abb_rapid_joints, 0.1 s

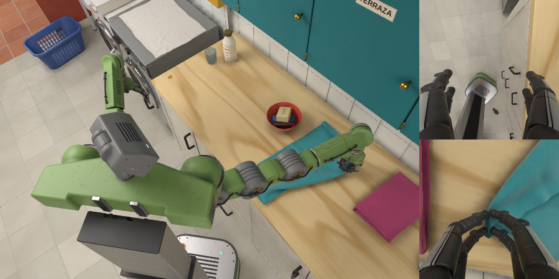R joints 56 63 2 29 143 113 24, 435 -717 49, 0 -1 -100, 45 89 -1, 0, tips 18 -8 148, 18 8 148, -18 8 147, -18 -11 148. L joints 13 31 70 15 113 156 -132, 605 313 211, 0 0 -100, 60 -80 0, 126, tips 18 74 147, 18 -74 147, -18 -74 147, -18 74 147. Torso joints 735. Camera -333 -422 1395, 52 21 -83, 18 -97 -14
T_ROB_R: MoveAbsJ [55.7,62.5,1.5,29.0,143.0,112.6,24.0], vmax, fine, tool0;
T_ROB_R: g_MoveTo 0.0;
T_ROB_R: Set_thumb [17.5,-7.7,148.0];
T_ROB_R: Set_index [18.4,8.2,148.5];
T_ROB_R: Set_middle [-18.4,8.1,147.1];
T_ROB_R: Set_ring [-18.4,-10.6,147.7];
T_ROB_L: MoveAbsJ [12.8,30.8,70.1,14.9,113.4,155.8,-132.5], vmax, fine, tool0;
T_ROB_L: g_MoveTo 126.1;
T_ROB_L: Set_thumb [18.4,74.0,146.6];
T_ROB_L: Set_index [18.4,-74.1,146.5];
T_ROB_L: Set_middle [-18.4,-74.1,146.5];
T_ROB_L: Set_ring [-18.4,74.1,146.5];
Set_torso [734.8];

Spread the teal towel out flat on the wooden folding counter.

T_ROB_R: MoveAbsJ [55.8,63.0,0.9,28.7,143.5,111.7,24.6], vmax, fine, tool0;
T_ROB_R: Set_thumb [18.3,3.8,142.7];
T_ROB_R: Set_index [18.4,-8.0,141.7];
T_ROB_R: Set_middle [-18.4,-4.7,141.6];
T_ROB_R: Set_ring [-18.4,3.0,142.1];
